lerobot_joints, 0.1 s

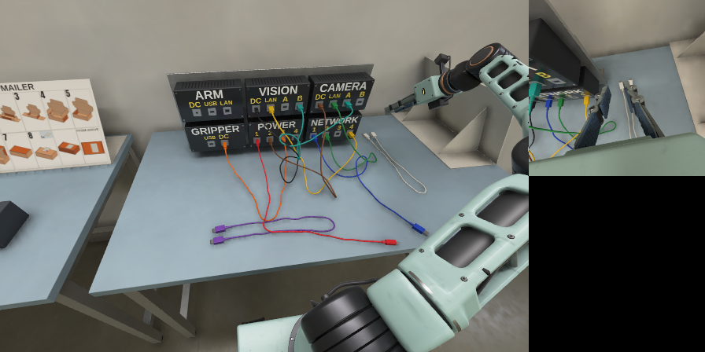R joints -106 -61 -112 55 -27 56 -41, 645 -439 181, 67 10 -73, 15 -99 0, 31. Torso joints 269. Base. Head -8 45. Camera 0 124 557, 70 -10 -71, -14 -99 0
{"j1.pos": -106.3, "j2.pos": -60.6, "j3.pos": -111.8, "j4.pos": 54.7, "j5.pos": -27.3, "j6.pos": 56.3, "j7.pos": -41.0, "grip.pos": 22, "t1.pos": 268.7, "forward.pos": 0.0, "left.pos": 0.0, "turn_left.pos": 0.0, "pan.pos": -8.0, "tilt.pos": 45.1}

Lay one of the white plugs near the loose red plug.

{"j1.pos": -107.3, "j2.pos": -64.0, "j3.pos": -113.3, "j4.pos": 56.8, "j5.pos": -29.2, "j6.pos": 51.1, "j7.pos": -41.0, "grip.pos": 22, "t1.pos": 268.8, "forward.pos": 0.1, "left.pos": 0.0, "turn_left.pos": 0.0, "pan.pos": -8.0, "tilt.pos": 45.2}
